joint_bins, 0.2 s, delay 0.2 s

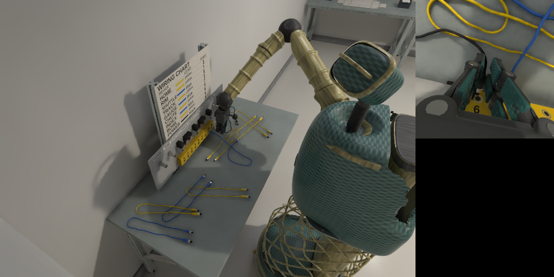R joints 128 39 35 119 -83 -50 69, 669 -212 67, 12 0 -99, 6 100 1, 13. Torso joints 600. Base. Camera 192 824 1109, 35 -63 -70, -90 -44 -5

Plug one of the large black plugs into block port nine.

127 128 128 126 129 128 126 0 128 128 128 128
